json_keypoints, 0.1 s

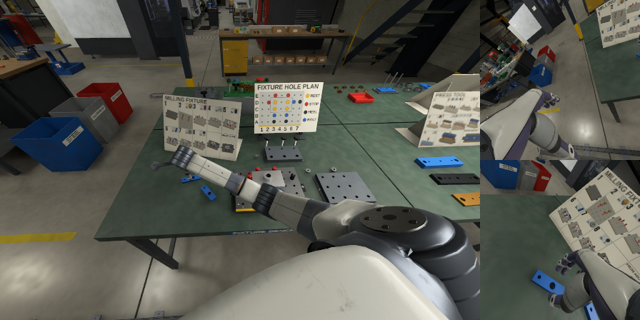R 647 -48 911, -1 1 -100, 98 -19 -1, 44, tips 15 17 124, 24 76 126, 6 76 125, -10 40 66, -21 39 59. L 413 464 1216, 0 0 -100, -100 0 0, 96, tips 15 12 123, 21 -106 124, 4 -106 125, -13 -107 122, -28 -104 102. Base. Head -28 47. Camera 122 -37 1496, 61 -32 -73, -47 -88 0
{"right": {"points": [647.7, -48.6, 1031.3, 615.3, -41.9, 911.7, 678.0, -53.8, 911.0], "thumb": [14.9, 17.4, 124.4], "index": [23.6, 76.1, 125.6], "middle": [6.1, 76.2, 125.0], "ring": [-9.9, 40.3, 66.4], "little": [-21.5, 39.5, 59.1]}, "left": {"points": [412.7, 464.1, 1335.7, 354.6, 464.3, 1215.7, 470.6, 464.3, 1215.6], "thumb": [15.0, 12.0, 123.1], "index": [21.1, -105.7, 124.2], "middle": [4.0, -106.2, 125.3], "ring": [-12.6, -106.9, 121.5], "little": [-28.2, -104.4, 102.2]}, "base": [0.0, 0.0, 0.000], "head": [-0.485, 0.813]}

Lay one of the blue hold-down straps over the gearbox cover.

{"right": {"points": [648.9, -43.1, 1031.2, 616.6, -37.0, 911.4, 679.3, -49.0, 910.9], "thumb": [15.0, 16.4, 124.4], "index": [23.6, 75.9, 125.2], "middle": [6.1, 76.3, 124.9], "ring": [-9.9, 40.3, 66.6], "little": [-21.0, 39.0, 59.2]}, "left": {"points": [412.3, 464.0, 1336.2, 354.3, 464.0, 1216.2, 470.3, 463.9, 1216.2]}}
